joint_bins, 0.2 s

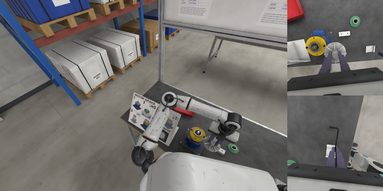R joints 112 66 -120 121 -87 77 -43, 377 -298 72, 0 0 -100, -100 -9 0, 4. L joints 114 15 -98 92 -67 88 -96, 422 16 213, 0 1 -100, 15 -99 -1, 26. Torso joints 388. Base. Camera -30 74 989, 42 52 -74, 70 -70 -9

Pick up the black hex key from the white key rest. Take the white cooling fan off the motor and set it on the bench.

129 134 127 126 128 130 120 0 117 114 123 127 119 116 136 0 128 128 128 128
